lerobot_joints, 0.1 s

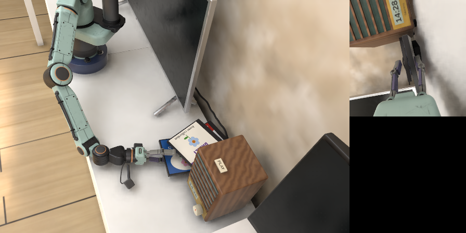R joints -15 109 52 49 -47 42 9, 272 468 44, -44 90 -3, 3 -1 -100, 33. Camera 722 574 850, -59 -15 -80, -39 92 12
{"j1.pos": -15.4, "j2.pos": 108.7, "j3.pos": 52.1, "j4.pos": 48.7, "j5.pos": -46.5, "j6.pos": 42.4, "j7.pos": 8.6, "grip.pos": 35}

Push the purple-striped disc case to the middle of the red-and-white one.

{"j1.pos": -17.1, "j2.pos": 109.2, "j3.pos": 53.1, "j4.pos": 47.1, "j5.pos": -45.9, "j6.pos": 42.3, "j7.pos": 8.8, "grip.pos": 35}
